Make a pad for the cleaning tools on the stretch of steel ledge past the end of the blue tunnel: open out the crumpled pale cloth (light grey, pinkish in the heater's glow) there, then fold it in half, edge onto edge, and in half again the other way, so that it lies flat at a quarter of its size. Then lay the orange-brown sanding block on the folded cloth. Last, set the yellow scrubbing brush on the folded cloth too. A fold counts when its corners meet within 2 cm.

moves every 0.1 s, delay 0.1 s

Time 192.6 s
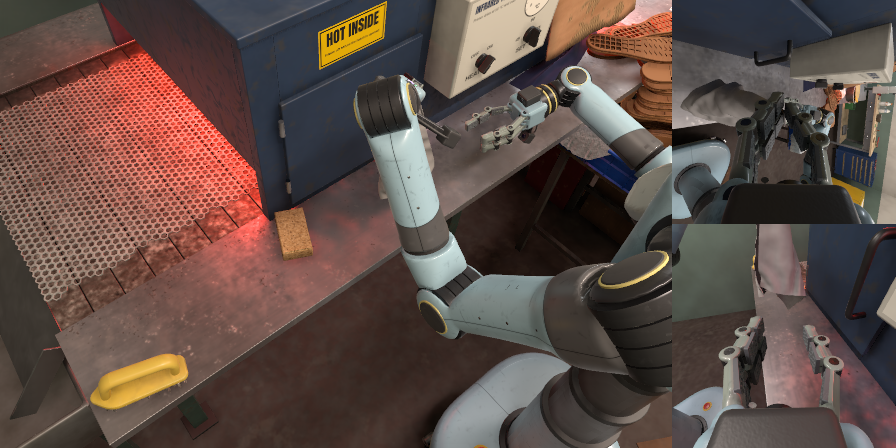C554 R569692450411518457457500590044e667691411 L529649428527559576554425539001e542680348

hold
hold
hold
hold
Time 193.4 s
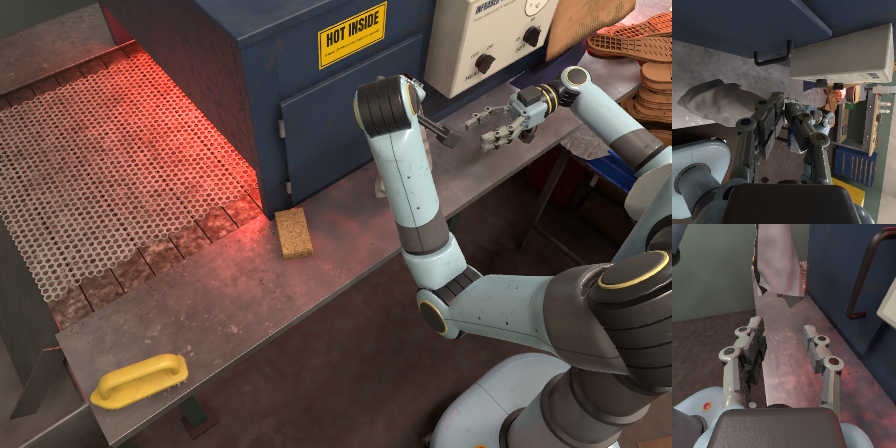C554 R569692450411518457457500590044e667691411 L529649428527559576554425539001e542680348

hold
hold
hold
hold
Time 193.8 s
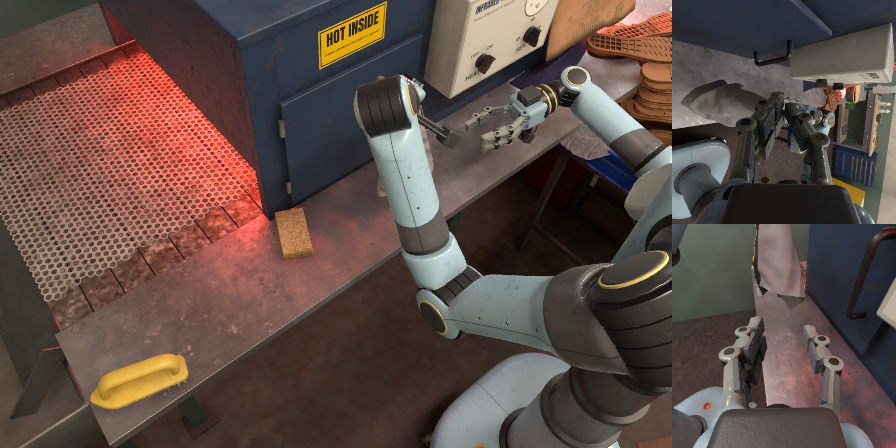C554 R569692450411518457457500590044e667691411 L529649428527559576554425539001e542680348

hold
hold
hold
hold
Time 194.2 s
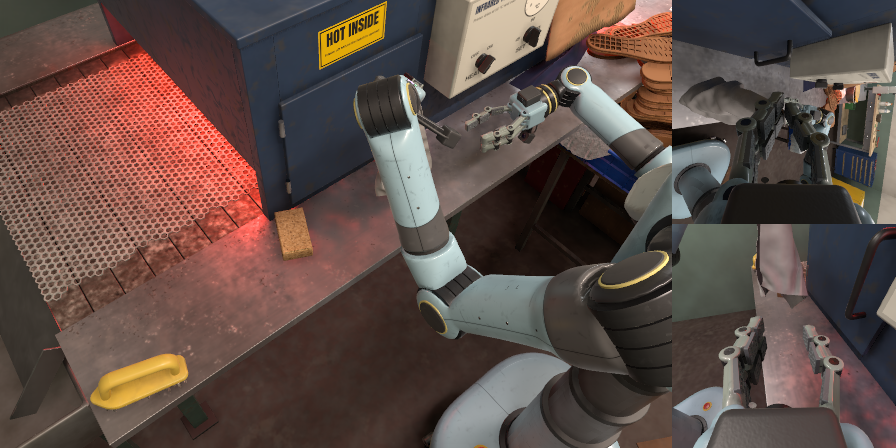C554 R569692450411518457457500590044e667691411 L529649428527559576554425539001e542680348

hold
hold
hold
hold
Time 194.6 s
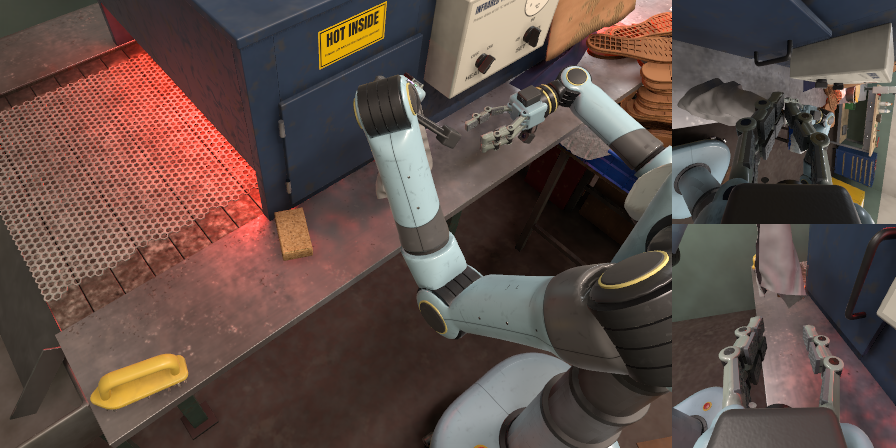C554 R569692450411518457457500590044e667691411 L529649428527559576554425539001e542680348

hold
hold
hold
hold
